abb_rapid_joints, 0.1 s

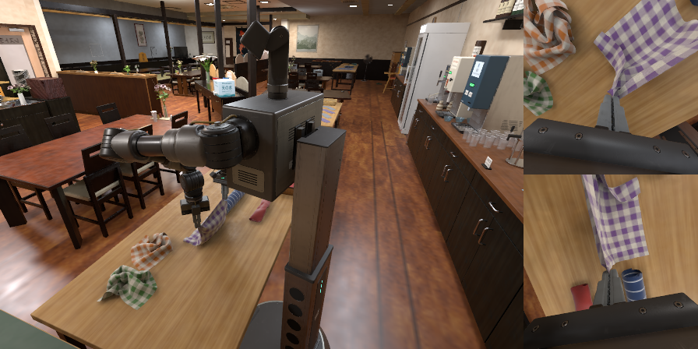R joints 77 20 -109 115 -63 -19 79, 381 -92 158, -4 17 -98, 98 19 0, 2. L joints 84 14 -123 125 -64 -24 158, 336 141 158, 0 0 -100, -63 -78 0, 2. Torso joints 913. Base. Camera -363 745 841, 48 -76 -45, -84 -54 0
T_ROB_R: MoveAbsJ [77.0,20.1,-108.7,114.6,-63.2,-18.9,79.0], vmax, fine, tool0;
T_ROB_R: g_MoveTo 1.6;
T_ROB_L: MoveAbsJ [84.3,13.8,-123.5,125.1,-63.5,-23.9,158.4], vmax, fine, tool0;
T_ROB_L: g_MoveTo 2.0;
Set_torso [913.0];
Set_base [0.0,0.0,0.0];

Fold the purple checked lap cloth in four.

T_ROB_R: MoveAbsJ [73.6,20.0,-110.5,116.2,-62.5,-24.0,79.7], vmax, fine, tool0;
T_ROB_R: g_MoveTo 0.0;
T_ROB_L: MoveAbsJ [80.2,11.7,-125.1,125.1,-63.8,-28.6,159.8], vmax, fine, tool0;
T_ROB_L: g_MoveTo 0.0;
